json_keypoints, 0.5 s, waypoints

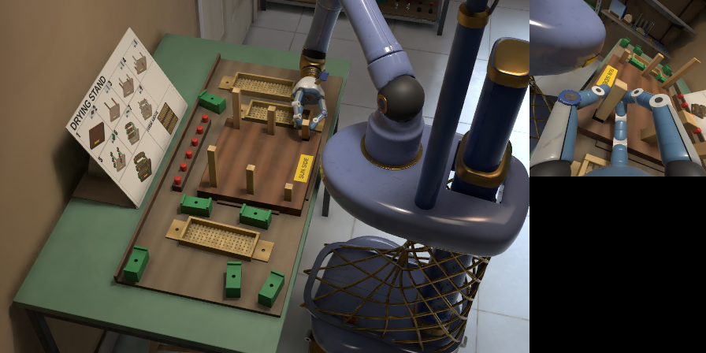R 312 -43 98, -21 95 -25, 98 21 -3, 13, tips 0 -21 147, 7 10 142, -6 10 142. Base. Camera -87 1312 1420, 24 -63 -74, -93 -36 0
{"arm": {"points": [337.1, -157.1, 127.3, 296.1, -46.9, 98.1, 328.6, -40.0, 97.2], "thumb": [0.0, -20.6, 146.8], "index": [6.6, 9.8, 142.3], "middle": [-6.0, 9.8, 142.2]}, "base": [0.0, 0.0, 0.000]}

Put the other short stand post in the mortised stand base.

{"arm": {"points": [336.5, -155.2, 115.3, 301.9, -43.6, 85.9, 321.4, -39.5, 85.3], "thumb": [0.0, -2.8, 138.6], "index": [-1.1, -0.3, 136.3], "middle": [1.6, -0.3, 136.2]}, "base": [-0.2, -0.2, 0.000]}
